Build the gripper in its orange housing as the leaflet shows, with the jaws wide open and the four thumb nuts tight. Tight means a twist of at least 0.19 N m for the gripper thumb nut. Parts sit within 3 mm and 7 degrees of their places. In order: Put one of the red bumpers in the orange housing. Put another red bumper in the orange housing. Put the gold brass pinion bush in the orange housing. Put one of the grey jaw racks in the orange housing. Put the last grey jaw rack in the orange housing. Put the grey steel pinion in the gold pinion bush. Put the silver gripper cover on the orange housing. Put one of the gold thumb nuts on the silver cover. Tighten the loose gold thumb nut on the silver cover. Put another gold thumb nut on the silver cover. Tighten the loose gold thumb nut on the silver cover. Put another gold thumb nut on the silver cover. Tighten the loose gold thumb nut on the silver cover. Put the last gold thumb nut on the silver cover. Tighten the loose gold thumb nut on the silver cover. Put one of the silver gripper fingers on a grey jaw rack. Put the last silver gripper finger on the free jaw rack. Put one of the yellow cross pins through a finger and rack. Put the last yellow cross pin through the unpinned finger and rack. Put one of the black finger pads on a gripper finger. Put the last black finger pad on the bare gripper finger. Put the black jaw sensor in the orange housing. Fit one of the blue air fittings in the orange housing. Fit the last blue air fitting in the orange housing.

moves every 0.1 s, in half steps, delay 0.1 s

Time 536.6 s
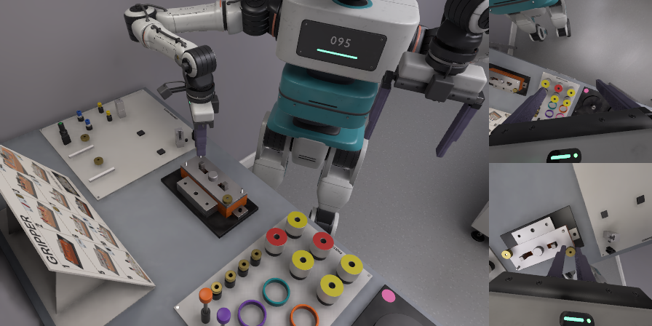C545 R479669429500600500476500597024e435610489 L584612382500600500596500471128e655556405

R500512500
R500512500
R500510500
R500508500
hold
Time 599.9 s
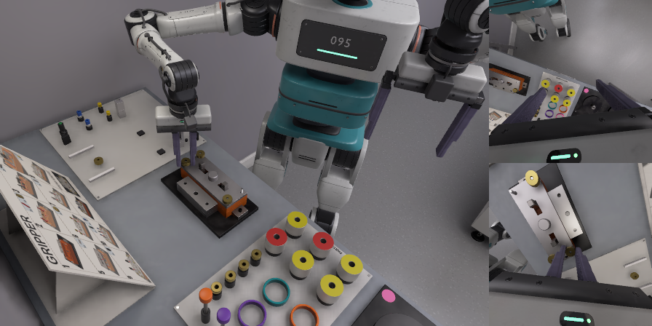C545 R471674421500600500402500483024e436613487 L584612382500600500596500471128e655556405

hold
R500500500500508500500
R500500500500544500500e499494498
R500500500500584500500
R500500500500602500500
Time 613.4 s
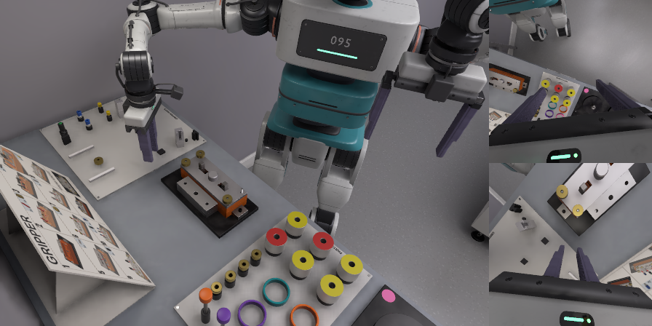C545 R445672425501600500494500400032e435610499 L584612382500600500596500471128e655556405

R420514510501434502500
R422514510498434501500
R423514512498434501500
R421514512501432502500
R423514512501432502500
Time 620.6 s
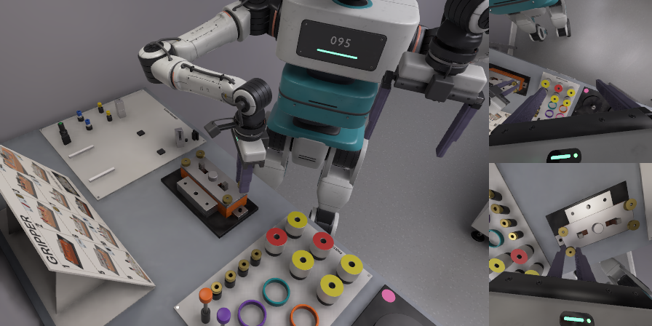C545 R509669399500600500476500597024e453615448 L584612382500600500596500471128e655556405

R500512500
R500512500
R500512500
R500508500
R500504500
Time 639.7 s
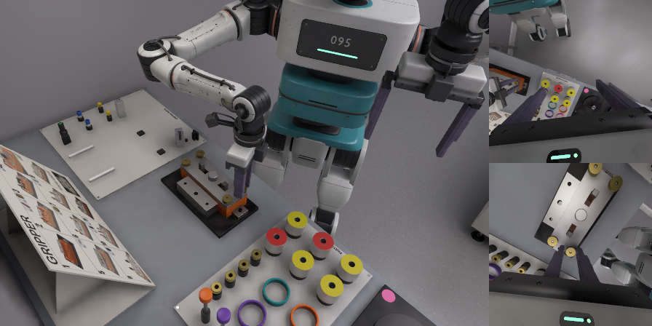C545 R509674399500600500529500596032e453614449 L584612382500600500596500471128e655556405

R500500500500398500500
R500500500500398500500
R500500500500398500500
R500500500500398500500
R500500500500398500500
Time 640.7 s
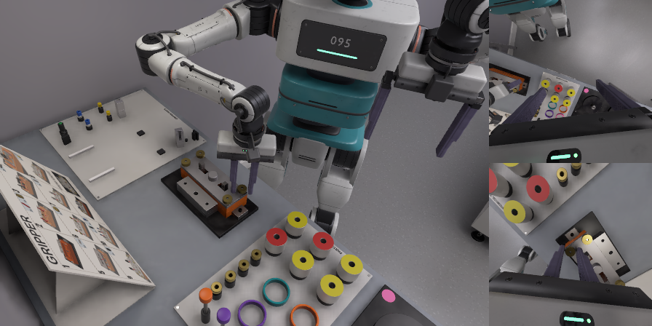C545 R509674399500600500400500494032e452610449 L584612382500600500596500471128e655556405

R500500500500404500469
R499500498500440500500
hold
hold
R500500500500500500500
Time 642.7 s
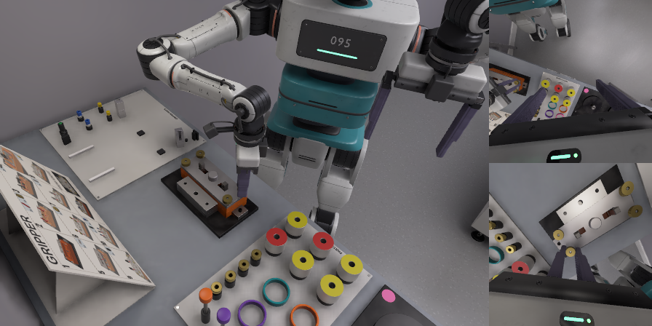C545 R509674399500600500506500600024e452613448 L584612382500600500596500471128e655556405

R500500500500606500500e500500500
R499500498500606500500
R499500498500608500500
R499500498500608500500
R499500498500608500500
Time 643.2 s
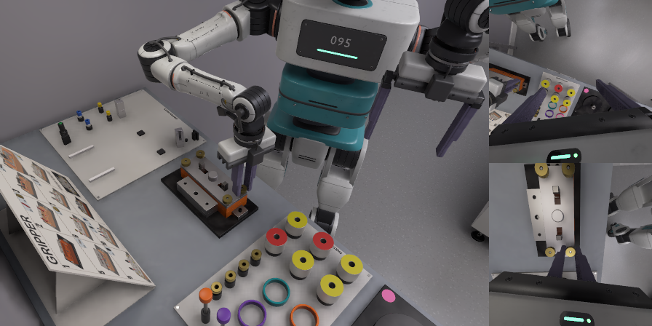C545 R509674399500600500588500548024e453614448 L584612382500600500596500471128e655556405

R499500498500608500500
R499500498500608500500
R499500498500608500500e499504502
R499500498500608500500
R499500498500606500500
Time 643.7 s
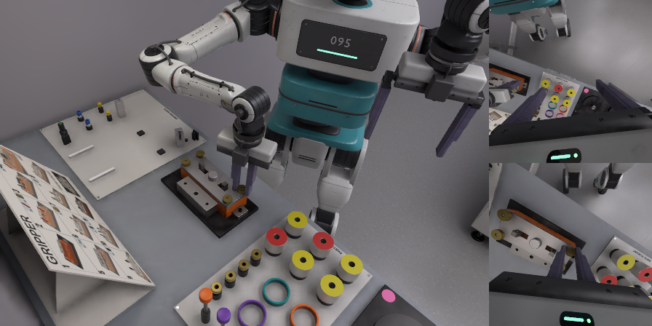C545 R509674399500600501587500451024e454617449 L584612382500600500596500471128e655556405

R499500498500606500500
R499500498500608500500
R499500498500608500500e501506502
R499500498500608500500
R499500498500602500510
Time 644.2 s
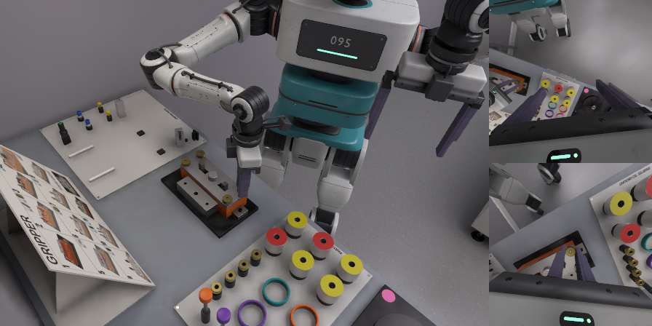C545 R509674399501600500504500400024e454620449 L584612382500600500596500471128e655556405

R499500498500576500508
R499500498501546502500
R500500500501520502500
hold
hold
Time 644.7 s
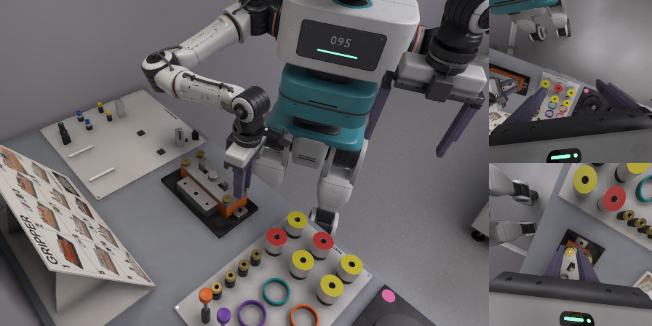C545 R509674399500600500456500410032e455622449 L584612382500600500596500471128e655556405

hold
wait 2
R500500500500458500500
R500500500500416500500
R500500500500400500500
R500500500500398500500e494482500
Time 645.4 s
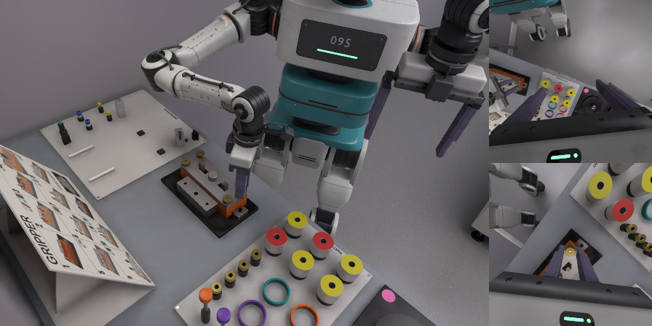C545 R509674399500600500486500401032e454621449 L584612382500600500596500471128e655556405

R501500502500396500500
R500500500500398500500
R500500500502398499500
R500500500502398499500
R500500500500398500500
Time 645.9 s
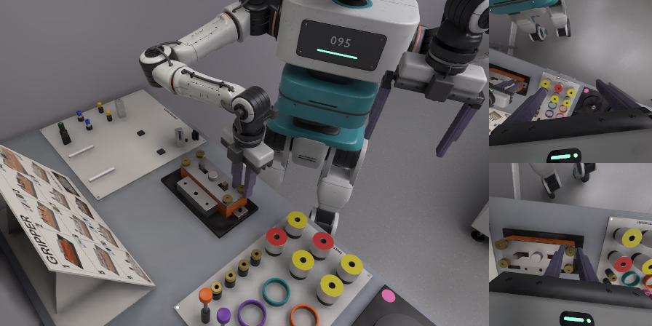C545 R509674399500600500573500432032e454618449 L584612382500600500596500471128e655556405

R500500500500398500500
R500500500500398500500e498486499
R500500500500398500500
R498500501500398500500
R500500500500398500500
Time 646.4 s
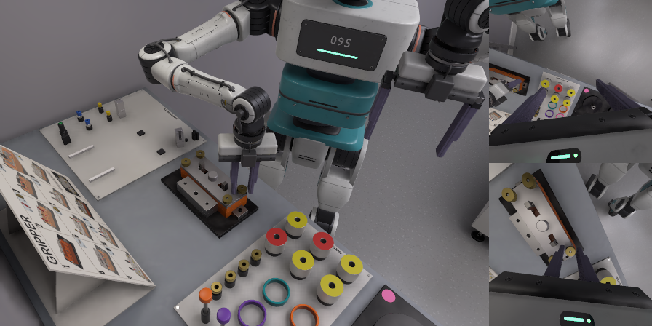C545 R509674399500600501598500521032e453615448 L584612382500600500596500471128e655556405

R500500500500398500500
R500500500500398500500
R500500500500398500500
R500500500500398500500e496488501
R500500500500398500500
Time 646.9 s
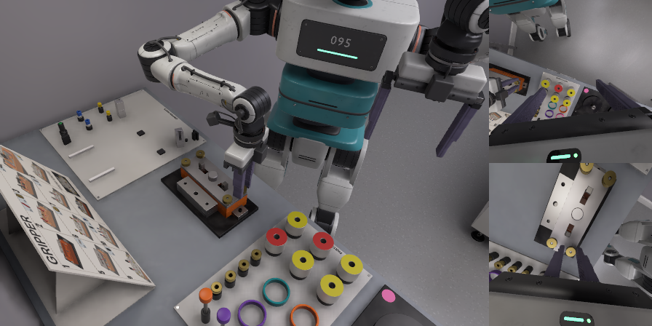C545 R509674399499600500538500592032e453614448 L584612382500600500596500471128e655556405

R498500501500398500500
R500500500500398500500
R500498500499398498500
R500498500499398498500
R500500500498398501500e498490501
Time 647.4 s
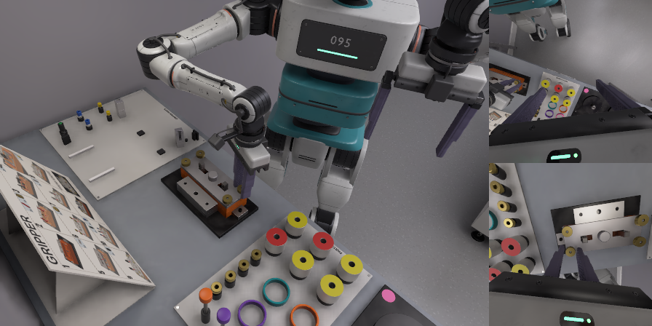C545 R509674399500600500446500584032e452612448 L584612382500600500596500471128e655556405

R500500500498398501500
R500500500500398500500
R500500500500398500500
R502500499500398500500
R500500500500398500500e501492498
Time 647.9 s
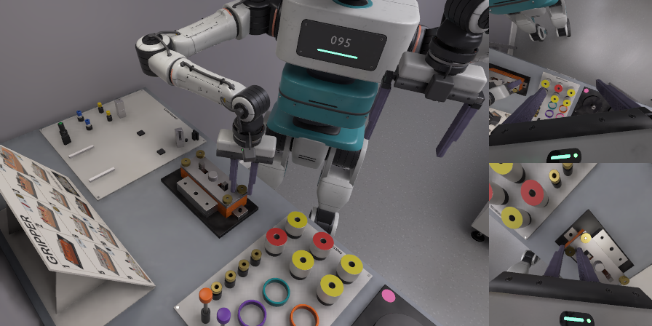C545 R509674399500600499400500504032e452610449 L584612382500600500596500471128e655556405

R500500500500406500492
R500500500500442500500
R500500500500478500492
hold
R499500498500500500492
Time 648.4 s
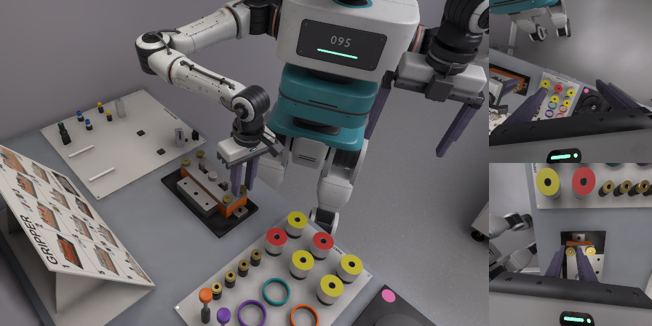C545 R509674399500600500418500442025e452609449 L584612382500600500596500471128e655556405

hold
R499500498500508500492
R499500498500544500500
R499500498500582500500
R499500498500600500500e500502500
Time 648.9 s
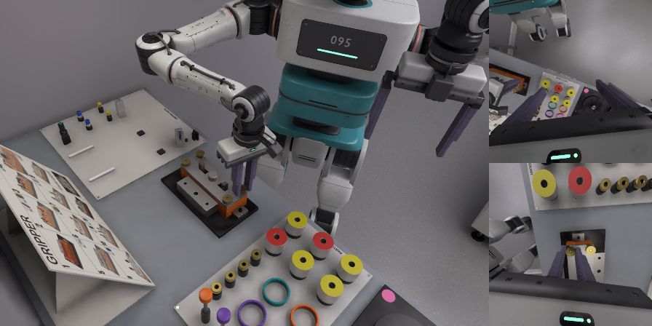C545 R509674399500600500411500454024e452609449 L584612382500600500596500471128e655556405

R499500498500604500500
R499500498500604500500
R500500500500604500500
R500500500498604501500e500500500
R500500500500604500500
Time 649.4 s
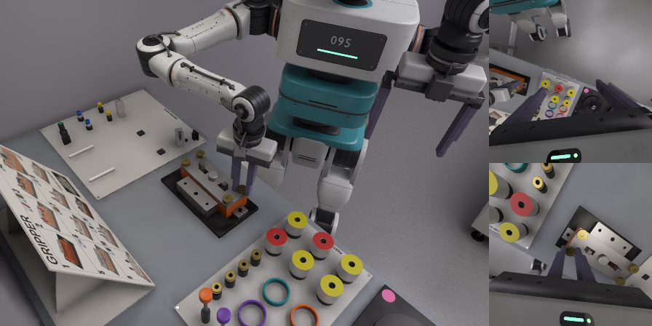C545 R509674399500600500411500545024e452611449 L584612382500600500596500471128e655556405

R500500500500602500500
R499500498500602500500
R500500500500602500500
R500500500500602500500
R500500500500602500500e500500500
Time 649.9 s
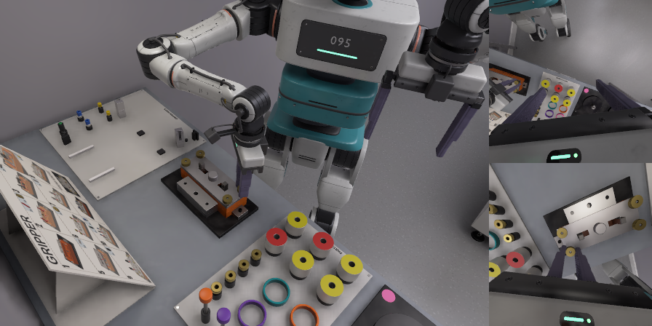C545 R509674399500600500487500599024e452613448 L584612382500600500596500471128e655556405

R500500500500602500500
R499500498500602500500
R499500498500602500500
R499500498500604500500
R499500498500604500500
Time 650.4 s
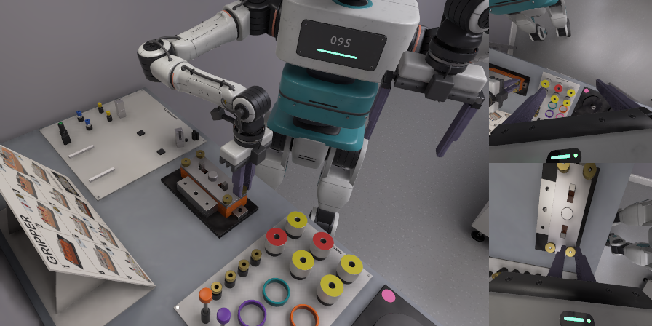C545 R509674399500600500574500568024e453614448 L584612382500600500596500471128e655556405

R499500498500602500500
R499500498500602500500e500502500
R499500498500602500500
R499500498500602500500
R499500498500602500500
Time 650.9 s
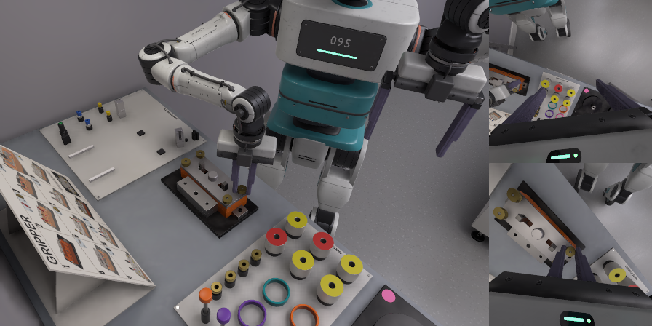C545 R509674399500600500597500478024e453616449 L584612382500600500596500471128e655556405

R499500498500602500500
R499500498500604500500
R499500498500604500500e501504502
R499498498500604500500
R500498500500598500500
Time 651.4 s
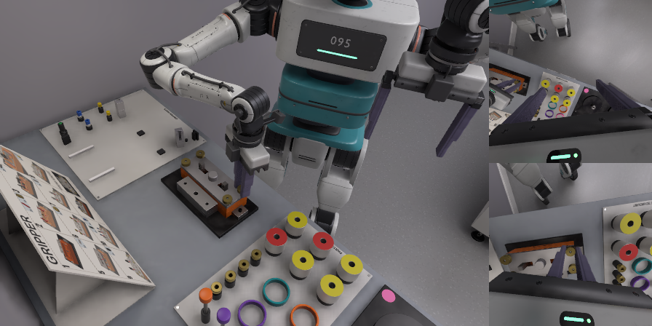C545 R509674399500600500538500407024e454619449 L584612382500600500596500471128e655556405

R502500499500570500500
R501500498500540500500
R499500498500522500500
R499500498498514501500
hold
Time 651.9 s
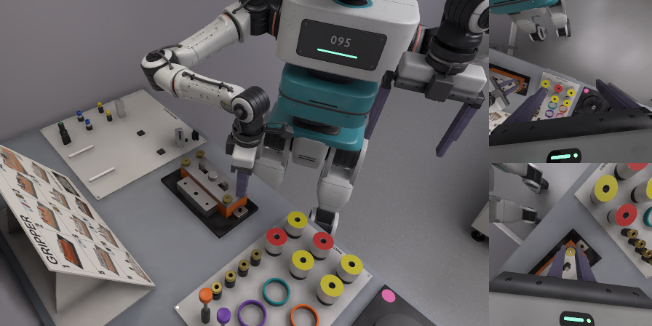C545 R509674399501600501483501401024e454621449 L584612382500600500596500471128e655556405

hold
R499500498500500500510
R499500498500500500508
hold
hold
hold
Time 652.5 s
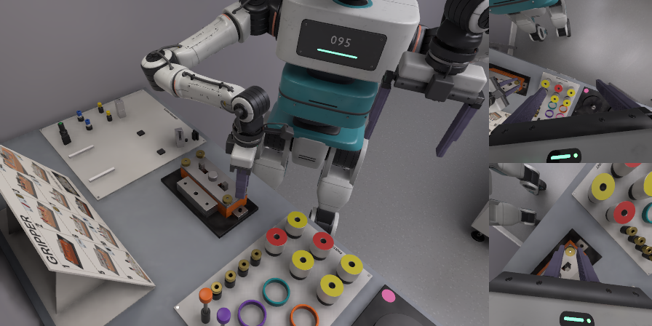C545 R509674399500600500480500402034e454621449 L584612382500600500596500471128e655556405

hold
hold
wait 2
R499476502
R494458508
R473466532500490500500
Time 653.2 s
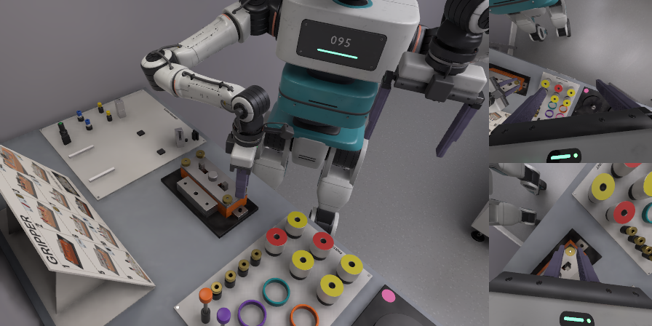C545 R509672399500600500480500402032e454620449 L584612382500600500596500471128e655556405

R449484559500480500500
R435496575500476500500
R432500580502476499500
R432500580502474499500e450480602
R432500580502474499500e456470609
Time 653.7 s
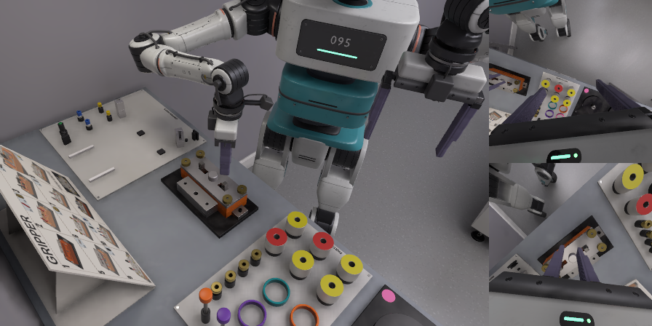C545 R496667415500600499497499400032e443617466 L584612382500600500596500471128e655556405

R430502580502476499500
R432502580501476502500
R432500580501474502500
R432500580502474499500
R431500578502476499500
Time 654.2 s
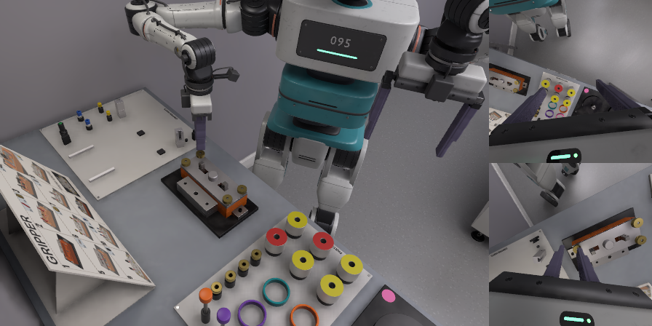C545 R477667436500600499521499402032e435607499 L584612382500600500596500471128e655556405

R434502573501476502500
R453510556502482501500
R472514534502490499500
R484514519500494500500
R488510511
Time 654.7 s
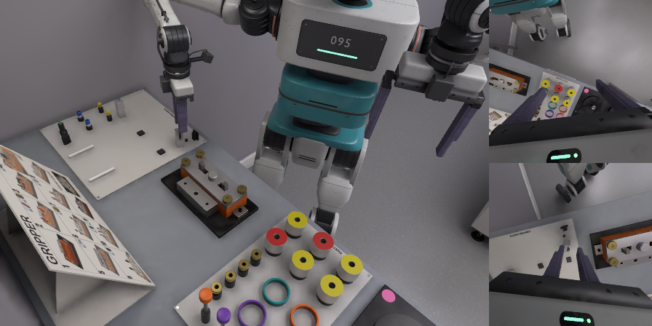C545 R463669453500600500538500408032e440595524 L584612382500600500596500471128e655556405

hold
hold
R500502500502498499500
hold
R500500500500500500500
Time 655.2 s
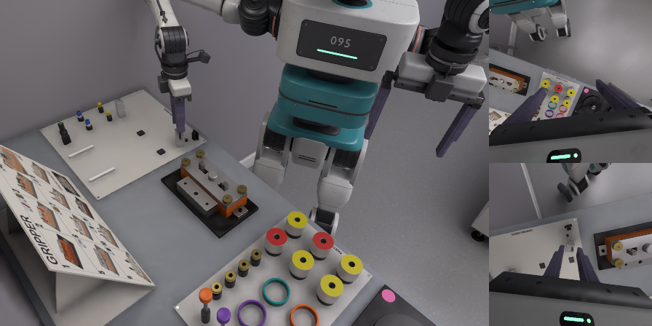C545 R461670455500600500540500408032e440593526 L584612382500600500596500471128e655556405

hold
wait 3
R500516500500502500500
R498532501500504500500
R498536501500504500500
R500532500
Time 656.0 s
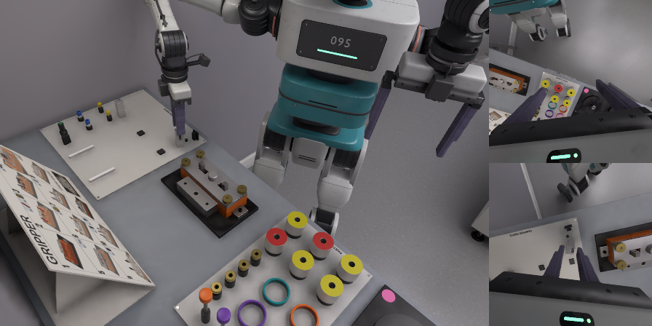C545 R461674455500600500539500408032e440594526 L584612382500600500596500471128e655556405

R500524500
R500514500
hold
hold
R500500500500500500468
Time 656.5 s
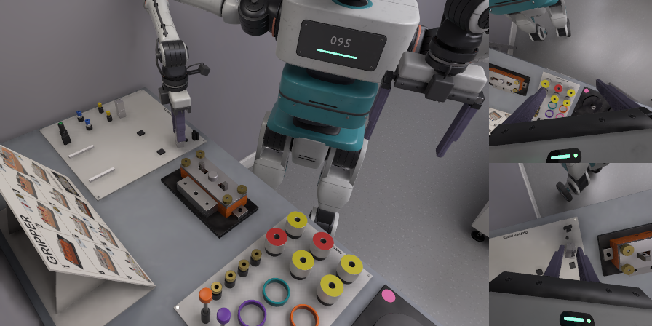C545 R461679455500600500538500407032e440594524 L584612382500600500596500471128e655556405

hold
hold
hold
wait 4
R500472500
R502442499
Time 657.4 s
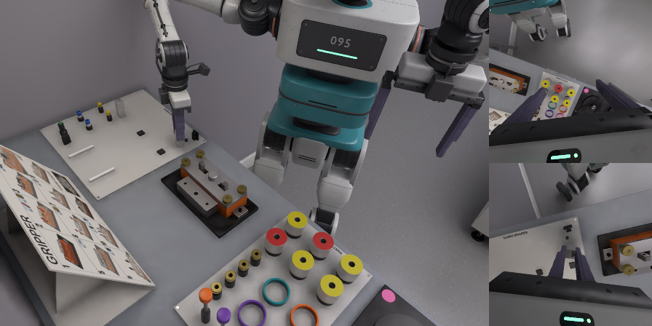C545 R461679455500600500538500407022e440594524 L584612382500600500596500471128e655556405

R505418495
R508410483500498500500
R524428457500488500500
R539454428502476499500
R549480411502470499500
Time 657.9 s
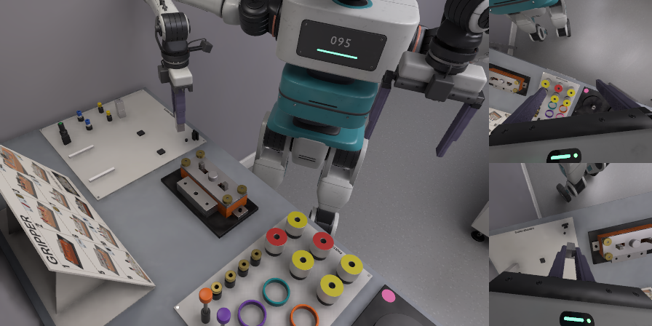C545 R464660450500600499541499409022e438596521 L584612382500600500596500471128e655556405

R552494406500472500500e488550358
R554500405498472501500
R551500410498472501500
R538506432498480499500
R524510457498488499500
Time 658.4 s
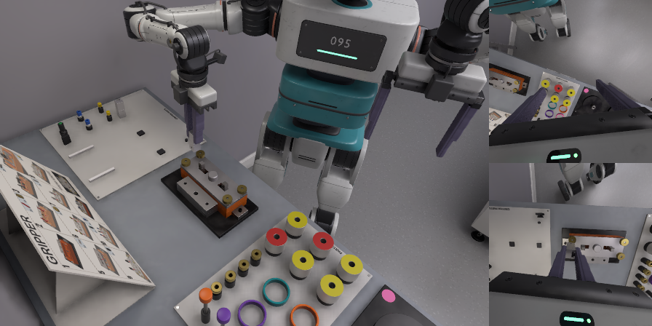C545 R477657426500600501564500423022e436609485 L584612382500600500596500471128e655556405

R514510476498492501500
R509506485
R504502493500498500500
R501500498
hold
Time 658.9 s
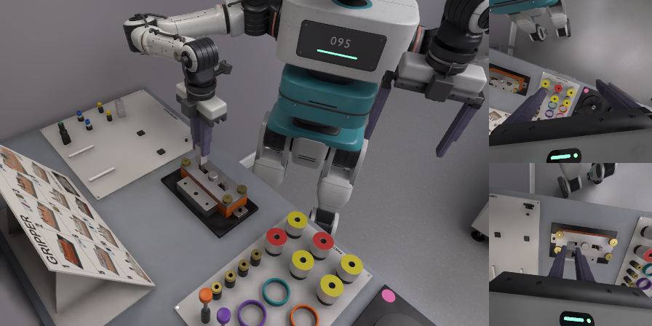C545 R481659418500600500569500428022e438612476 L584612382500600500596500471128e655556405

hold
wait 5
R500502500
R500504500500498500500
R498508501
R499510502
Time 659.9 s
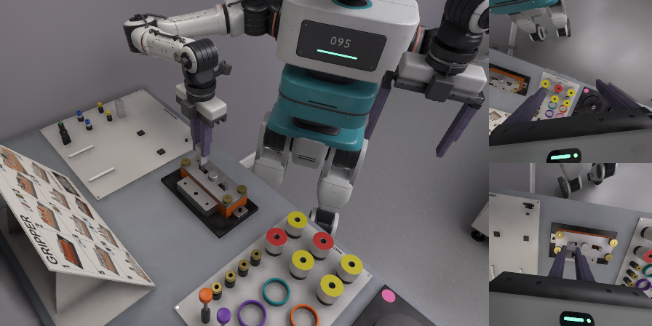C545 R481660418500600500570500429022e438612476 L584612382500600500596500471128e655556405

R501512502
R502516499
R500520500
R500520500
R500516500
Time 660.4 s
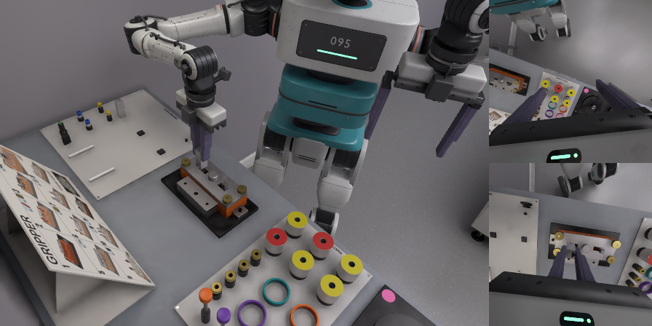C545 R481664418500600500570500429022e438613477 L584612382500600500596500471128e655556405

R500512500
hold
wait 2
R500502500500500500510
R500502500500500500508
hold
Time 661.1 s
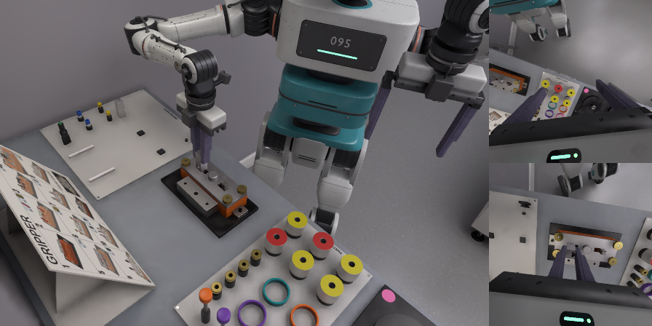C545 R481666419500600500570500429022e438614478 L584612382500600500596500471128e655556405

hold
hold
hold
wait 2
R500478500
R498458501500498500500
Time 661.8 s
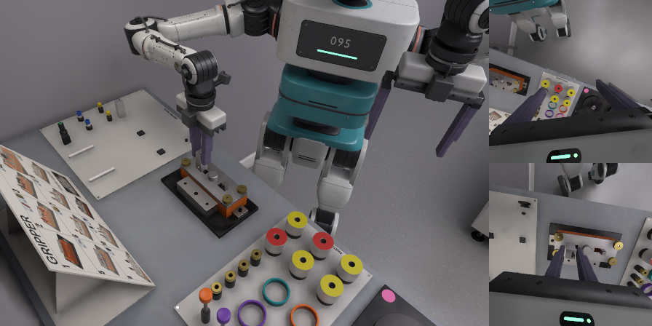C545 R481666419500600500570500429030e438614478 L584612382500600500596500471128e655556405

R491454506500490500500
R482462517500478500500
R465480534500458500500
R452500546500442500500
R445508551500434500500
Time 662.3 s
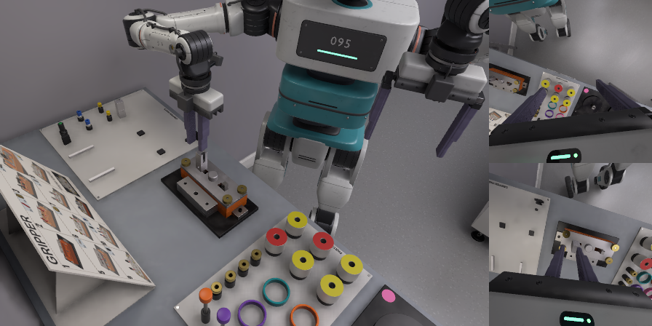C545 R477657422500600500582500442030e436610482 L584612382500600500596500471128e655556405

R443510552500432500500
R443508552501432502500
R446508553501432502500
R445510551502432499500
R443510552502432499500
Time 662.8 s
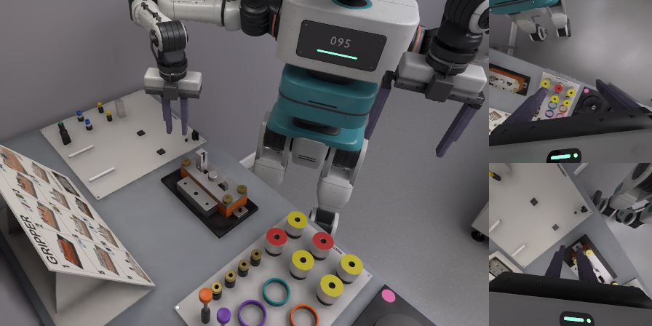C545 R462659437500600499600500502030e435604506 L584612382500600500596500471128e655556405

R443508552500432500500
R443508552501432502500
R445508551501432502500
R445510551500432500500
R443510552500432500500e527474555
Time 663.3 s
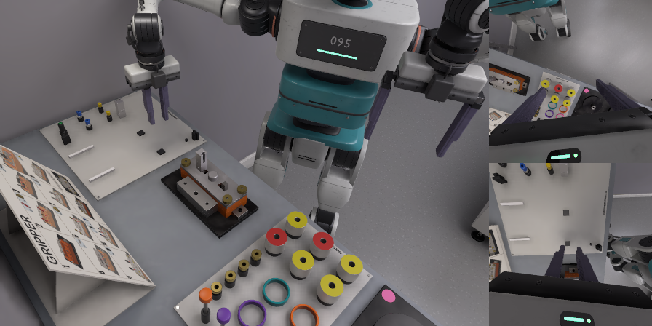C545 R447661451500600500579500561030e440594526 L584612382500600500596500471128e655556405

R443508552500432500500e527478547
R445508551498432501500e528480542
R445508551501432502500e525486539
R443508552501432502500
R443510552500432500500
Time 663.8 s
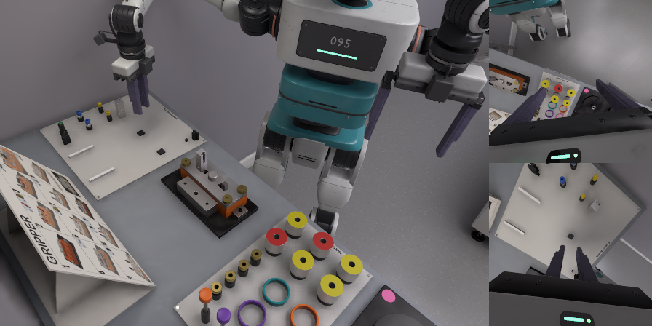C545 R432664465500600500527500596030e448588538 L584612382500600500596500471128e655556405

R445508551500432500500
R445508551501432502500
R445508551501432502500
R447510549500434500500
R460514537500450500500
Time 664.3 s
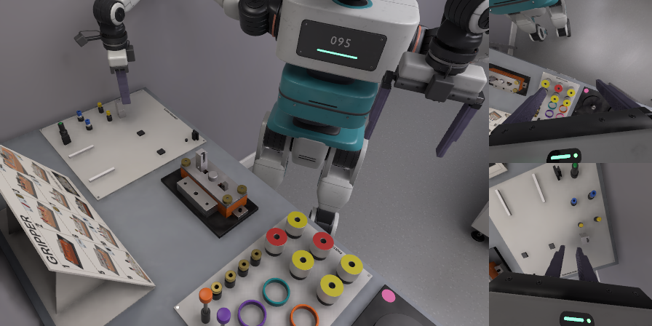C545 R417666480500600500465500594030e452585544 L584612382500600500596500471128e655556405

R475518523501470502500
R485516512501482502500
R492510508500490500500
R497506503
R498502501500498500500
